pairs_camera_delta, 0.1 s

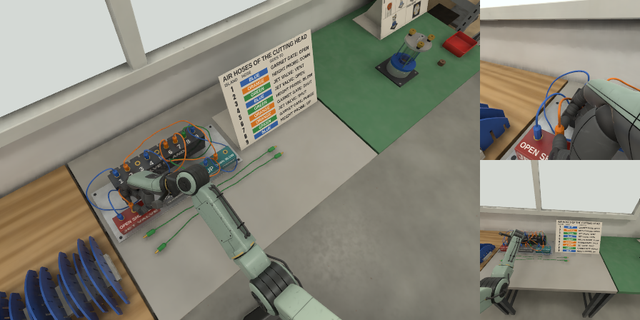R -336 144 887, -48 72 50, -74 -64 21, 1, tips 22 41 129, 24 69 131, 8 54 76, -13 52 67. Base. Camera 948, 7 -47 -88

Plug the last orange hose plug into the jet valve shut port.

position x=-1 y=+0 z=+0 rotation rx=+0.0 ry=+0.1 rz=+0.0 grip=-1 thumb thumb_x=+1 thumb_y=+5 thumb_z=-2 index index_x=+1 index_y=-5 index_z=-2 middle middle_x=+0 middle_y=+0 middle_z=+1 ring ring_x=+0 ring_y=+0 ring_z=+1 | base forward=+0 left=+0 turn_left=+0.0
